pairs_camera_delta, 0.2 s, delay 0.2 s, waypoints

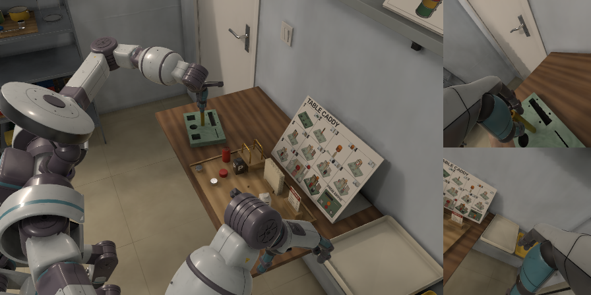R 163 264 879, 0 74 67, 96 -19 21, 119, tips 21 -13 152, 30 130 154, 6 130 155. L -88 -185 1673, 0 74 67, 7 67 -74, 16, tips 22 -39 153, 34 -74 155, 9 -77 154. Camera 1122, 0 -74 -67

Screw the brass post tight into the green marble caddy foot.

R: position x=+0 y=+0 z=+1 thumb thumb_x=+0 thumb_y=+0 thumb_z=+0 | L: position x=+0 y=+0 z=+0 rotation rx=+0.0 ry=+2.5 rz=+2.2 grip=-8 thumb thumb_x=+0 thumb_y=-1 thumb_z=+0 index index_x=+0 index_y=+4 index_z=+0 middle middle_x=+1 middle_y=+8 middle_z=+0
